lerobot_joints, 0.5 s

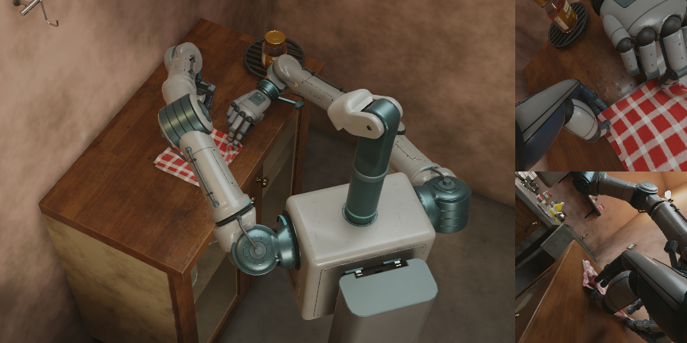R joints 71 2 112 37 -9 -110 -69, 530 125 926, -23 57 -79, -56 58 59, 16, tips 15 32 122, 23 63 123, 6 63 123, -9 32 79, -18 32 70. L joints 126 18 20 69 -4 -62 -22, 620 211 931, -28 30 -91, -63 66 41, 16, tips 15 -32 122, 24 -63 123, 6 -63 123, -9 -31 79, -18 -32 70. Torso joints 781. Camera -656 421 2358, 59 -18 -79, -27 -96 1
{"right_j1.pos": 70.9, "right_j2.pos": 2.0, "right_j3.pos": 112.2, "right_j4.pos": 36.6, "right_j5.pos": -8.6, "right_j6.pos": -110.0, "right_j7.pos": -68.8, "right_grip.pos": 17, "right_thumb_x.pos": 14.8, "right_thumb_y.pos": 32.2, "right_thumb_z.pos": 121.7, "right_index_x.pos": 23.4, "right_index_y.pos": 63.3, "right_index_z.pos": 123.0, "right_middle_x.pos": 6.2, "right_middle_y.pos": 63.0, "right_middle_z.pos": 122.6, "right_ring_x.pos": -9.0, "right_ring_y.pos": 31.8, "right_ring_z.pos": 78.8, "right_little_x.pos": -18.0, "right_little_y.pos": 32.2, "right_little_z.pos": 70.4, "left_j1.pos": 126.4, "left_j2.pos": 17.6, "left_j3.pos": 19.7, "left_j4.pos": 68.9, "left_j5.pos": -3.6, "left_j6.pos": -62.1, "left_j7.pos": -22.1, "left_grip.pos": 17, "left_thumb_x.pos": 14.9, "left_thumb_y.pos": -32.1, "left_thumb_z.pos": 122.0, "left_index_x.pos": 23.7, "left_index_y.pos": -63.3, "left_index_z.pos": 122.8, "left_middle_x.pos": 6.4, "left_middle_y.pos": -63.4, "left_middle_z.pos": 122.9, "left_ring_x.pos": -9.0, "left_ring_y.pos": -31.4, "left_ring_z.pos": 79.0, "left_little_x.pos": -17.9, "left_little_y.pos": -32.3, "left_little_z.pos": 70.3, "t1.pos": 780.7}

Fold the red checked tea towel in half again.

{"right_j1.pos": 72.5, "right_j2.pos": 1.5, "right_j3.pos": 112.5, "right_j4.pos": 33.2, "right_j5.pos": -6.3, "right_j6.pos": -113.7, "right_j7.pos": -67.7, "right_grip.pos": 17, "right_thumb_x.pos": 14.7, "right_thumb_y.pos": 32.4, "right_thumb_z.pos": 121.7, "right_index_x.pos": 23.8, "right_index_y.pos": 63.6, "right_index_z.pos": 123.3, "right_middle_x.pos": 6.2, "right_middle_y.pos": 63.6, "right_middle_z.pos": 122.7, "right_ring_x.pos": -9.1, "right_ring_y.pos": 31.8, "right_ring_z.pos": 78.4, "right_little_x.pos": -18.1, "right_little_y.pos": 32.6, "right_little_z.pos": 69.9, "left_j1.pos": 125.9, "left_j2.pos": 16.2, "left_j3.pos": 20.6, "left_j4.pos": 65.5, "left_j5.pos": -2.0, "left_j6.pos": -65.3, "left_j7.pos": -20.8, "left_grip.pos": 17, "left_thumb_x.pos": 14.7, "left_thumb_y.pos": -31.6, "left_thumb_z.pos": 121.8, "left_index_x.pos": 24.0, "left_index_y.pos": -63.5, "left_index_z.pos": 122.8, "left_middle_x.pos": 6.4, "left_middle_y.pos": -63.2, "left_middle_z.pos": 122.8, "left_ring_x.pos": -8.8, "left_ring_y.pos": -31.5, "left_ring_z.pos": 78.4, "left_little_x.pos": -17.6, "left_little_y.pos": -32.0, "left_little_z.pos": 70.4, "t1.pos": 780.7}
